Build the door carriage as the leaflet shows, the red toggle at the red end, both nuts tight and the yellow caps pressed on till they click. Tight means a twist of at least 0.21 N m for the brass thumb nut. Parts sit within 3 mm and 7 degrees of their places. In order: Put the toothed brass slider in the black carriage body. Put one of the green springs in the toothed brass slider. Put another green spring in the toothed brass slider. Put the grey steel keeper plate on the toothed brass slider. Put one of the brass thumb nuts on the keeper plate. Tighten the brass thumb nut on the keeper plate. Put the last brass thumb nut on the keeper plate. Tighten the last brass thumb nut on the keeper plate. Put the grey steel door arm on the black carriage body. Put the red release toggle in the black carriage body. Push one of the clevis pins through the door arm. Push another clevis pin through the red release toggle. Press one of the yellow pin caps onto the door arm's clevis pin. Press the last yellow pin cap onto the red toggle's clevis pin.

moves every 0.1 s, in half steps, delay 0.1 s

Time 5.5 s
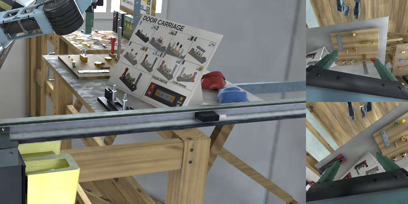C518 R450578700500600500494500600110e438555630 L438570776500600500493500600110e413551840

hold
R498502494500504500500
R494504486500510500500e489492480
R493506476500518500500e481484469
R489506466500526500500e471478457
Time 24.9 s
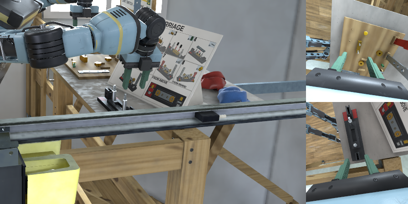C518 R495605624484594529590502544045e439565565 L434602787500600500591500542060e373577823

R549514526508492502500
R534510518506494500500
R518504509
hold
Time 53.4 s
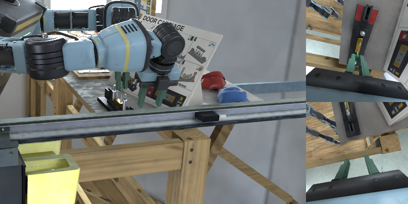C518 R506608594484593534591500541045e443567547 L484612640505599490591500541012e465571720

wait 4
L500502500
L500504500
L500508500
L500512500
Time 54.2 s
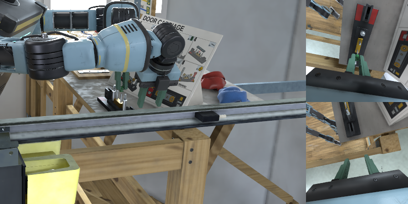C518 R506608594484593534591500541045e443567547 L484612640505599490591500541012e465572720

L499512502
L499512502
L502512501
L503512499
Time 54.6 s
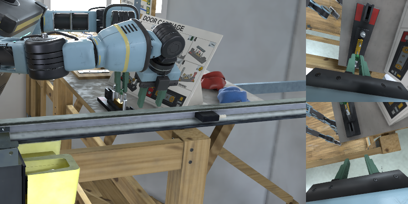C518 R506608594484593534591500541045e443567547 L484615641505599490591500541012e465573720

L501512498
L499512497
L498510499
L500510500
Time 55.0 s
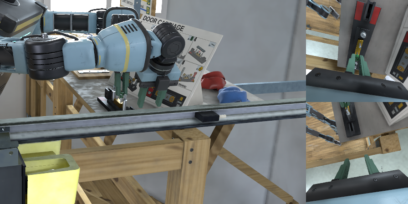C518 R506608594484593534591500541045e443567547 L484617640505599490591500541012e465574720

L500512500
L501512498
L501510498
L500508500
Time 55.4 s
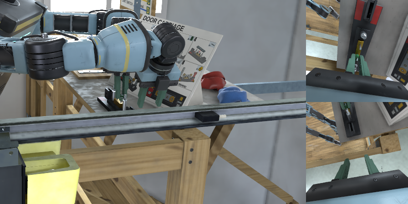C518 R506608594484593534591500541045e443567547 L484620640505599490591500541012e466576720

L500508500
hold
L500504500
L500504500
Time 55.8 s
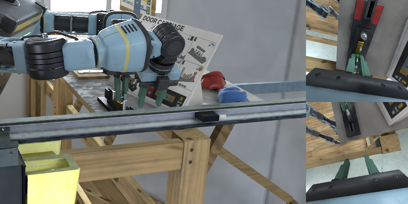C518 R506608594484593534591500541045e443567547 L484621640505599490591500541012e466577720

hold
L500500500
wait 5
L500500500500500500516
hold
hold
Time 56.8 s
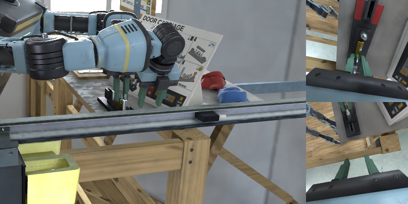C518 R506608594484593534591500541045e443567547 L484621640505599490591500541025e466577721

hold
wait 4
L500482500
L497464501
L496448511
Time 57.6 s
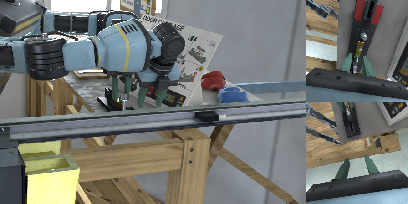C518 R506608594484593534591500541045e443567547 L484620641505599490591500541028e466576721

L491446525
L483458547
L476476568
L472490581e486494578
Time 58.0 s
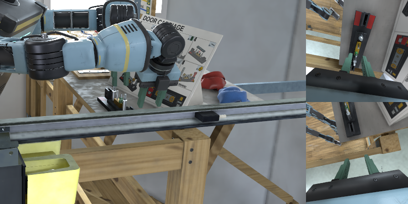C518 R506608594484593535591500541045e443567547 L481609648505599490591500541028e464572729

L470498587
L466502592
L462506595
L463506593
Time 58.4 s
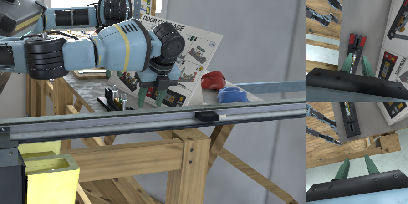C518 R506608594484593534591500541045e443567547 L475609664505599490591499541028e460572744

L464504591
L466502590
L468502591
L469506593504504501500e436498579
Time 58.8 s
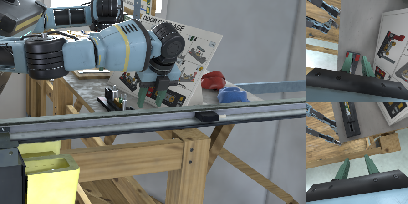C518 R506608594484593535591500541045e443567547 L466609686505599490591500541028e448575767

L469508593508506503500e434498574
L471510594507508505500
L476510593509510505500
L477510596509510503500
